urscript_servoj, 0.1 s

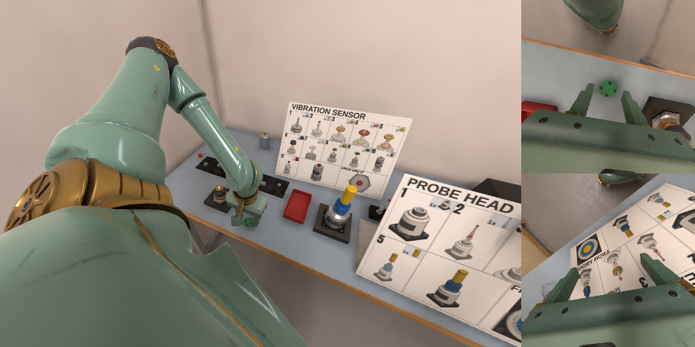R joints 123 32 -122 80 -92 95 -172, 547 -226 250, 0 0 -100, -5 100 0, 110. L joints -53 123 15 137 76 -54 118, 282 310 35, 0 0 -100, -39 92 0, 50. Torso joints 366. Base. Head 48 45. Camera 111 61 545, 47 53 -71, 74 -67 0
servoj([2.1489, 0.5564, -2.1269, 1.3967, -1.6133, 1.6521, -3.0099]) # right
rq_move(0) # right
servoj([-0.9254, 2.1454, 0.2564, 2.3914, 1.3349, -0.9407, 2.0513]) # left
rq_move(138) # left
set_torso([0.366])
set_base([0.000, 0.000, 0.0000])
set_head([0.8361, 0.7839])

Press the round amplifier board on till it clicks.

servoj([-0.9324, 2.1467, 0.2592, 2.3874, 1.3309, -0.9378, 2.0508]) # left
set_base([0.000, 0.000, -0.0002])
